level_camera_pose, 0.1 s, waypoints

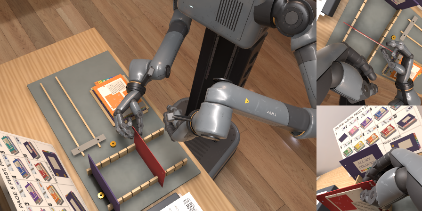R -10 980 554, 40 34 -85, -90 -5 -44, 11, tips 17 33 124, 25 62 124, 6 61 124, -13 41 67. L 86 834 537, -30 36 88, 5 -92 39, 5, tips 17 -36 124, 24 -58 124, 6 -58 124, -14 -58 121. Camera 1091, 5 83 56, 100 -6 0
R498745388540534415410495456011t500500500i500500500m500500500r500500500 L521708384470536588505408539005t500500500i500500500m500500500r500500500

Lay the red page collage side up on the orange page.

R498745389541534415411494455002t500506500i500497500m500497500r500500499 L522709384470536588505408540005t501499500i500501500
